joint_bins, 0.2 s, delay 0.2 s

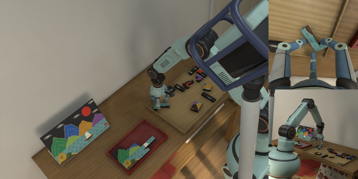R joints -7 37 98 -1 37 -59, 499 68 37, 0 0 -100, 39 92 0, 47, tips 0 -32 147, 27 15 147, -27 16 147. Torso joints 278. Base. Camera -226 748 1221, 56 -40 -73, -69 -71 -13

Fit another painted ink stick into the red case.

128 129 128 128 127 128 83 128 128 128 128 128 128 128 128 128 128 128 128 128
